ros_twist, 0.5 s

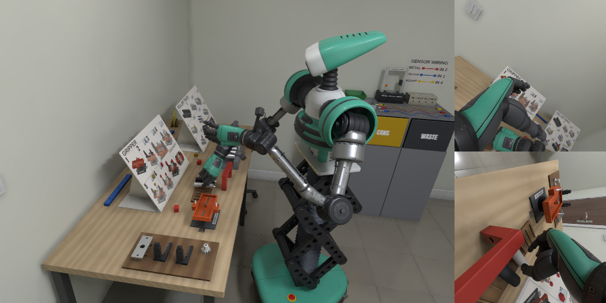R 511 -50 890, 52 -31 -80, 25 95 -20, 17, tips 15 24 124, 16 69 125, 7 43 74, -10 40 66, -22 39 59. L 460 78 1226, 9 -99 -10, -100 -9 -2, 96, tips 15 12 123, 21 -106 124, 4 -106 125, -13 -107 122, -28 -104 102. Base. Camera 629 1160 1686, -16 -87 -47, -99 16 3

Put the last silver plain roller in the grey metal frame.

right_twist: {linear: {x: -0.004, y: -0.011, z: -0.048}, angular: {x: 0.00, y: 0.00, z: -0.02}}
right_gripper: {position: 0.017}
right_thumb: {thumb_x: 0.000, thumb_y: 0.000, thumb_z: 0.000}
right_index: {index_x: 0.000, index_y: 0.000, index_z: 0.000}
right_middle: {middle_x: 0.000, middle_y: 0.000, middle_z: 0.000}
right_ring: {ring_x: 0.000, ring_y: 0.000, ring_z: 0.000}
right_little: {little_x: 0.000, little_y: 0.000, little_z: 0.000}
left_twist: {linear: {x: 0.000, y: 0.000, z: 0.000}, angular: {x: 0.00, y: 0.00, z: 0.00}}
left_gripper: {position: 0.096}
left_thumb: {thumb_x: 0.000, thumb_y: 0.000, thumb_z: 0.000}
left_index: {index_x: 0.000, index_y: 0.000, index_z: 0.000}
left_middle: {middle_x: 0.000, middle_y: 0.000, middle_z: 0.000}
left_ring: {ring_x: 0.000, ring_y: 0.000, ring_z: 0.000}
left_little: {little_x: 0.000, little_y: 0.000, little_z: 0.000}
cmd_vel: {linear: {x: 0.000, y: 0.000}, angular: {z: 0.000}}
